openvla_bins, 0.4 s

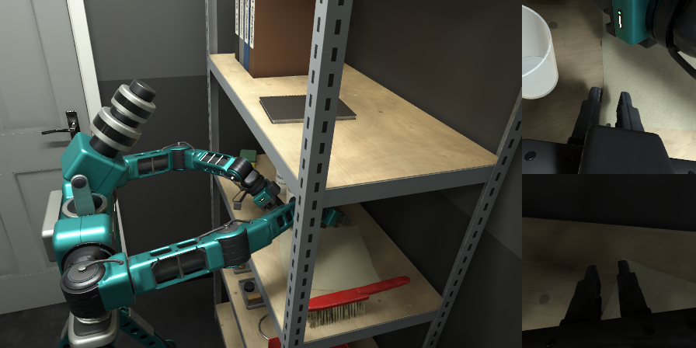R 260 139 1290, 69 24 68, 58 38 -72, 23. L 80 130 1271, 68 69 25, -9 42 -90, 23. Camera 813, 4 -86 -52

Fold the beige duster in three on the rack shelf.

133 126 130 134 132 125 62 129 132 129 134 130 127 71
